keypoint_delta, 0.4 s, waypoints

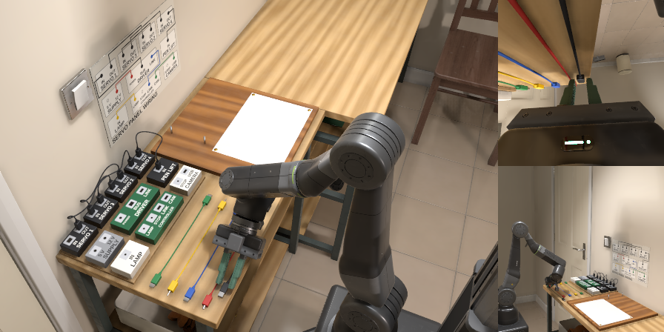R -46 1023 605, -31 64 -70, 91 0 -41, 21. Base. Camera 1045, 0 72 69, 100 -1 0

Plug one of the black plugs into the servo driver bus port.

R499506498519500490481500507 B500500500
